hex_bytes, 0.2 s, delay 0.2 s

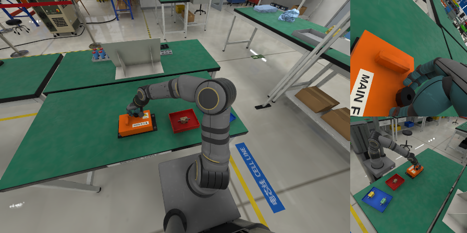R -228 548 402, 2 100 2, -97 2 24, 40, tips 13 13 105, 18 65 106, 4 65 105. Base. Head -14 54. Camera 622, 0 81 58, 100 0 0

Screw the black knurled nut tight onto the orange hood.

7FC7E98008057F32B683580280E8008007F4800800800800800800800800800
